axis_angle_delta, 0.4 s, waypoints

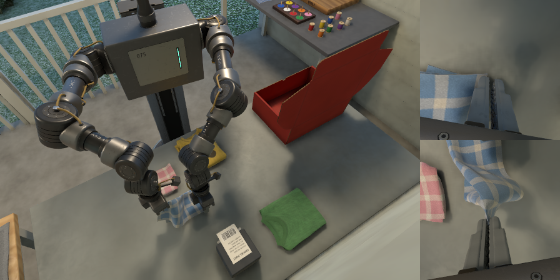R 613 -159 949, -1 9 -100, 97 24 1, 2. L 629 -14 803, 26 -1 -97, 95 16 25, 5. Base. Camera 974 -74 1777, -55 17 -82, 35 94 -5

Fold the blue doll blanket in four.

right position: 0.0 0.0 0.0; rotation: 0.09 -0.13 0.99 0.1; gripper: 0.0
left position: 0.0 -0.1 -0.3; rotation: -0.49 -0.83 -0.27 0.2; gripper: 0.7
base: 0.0 0.0 0.0
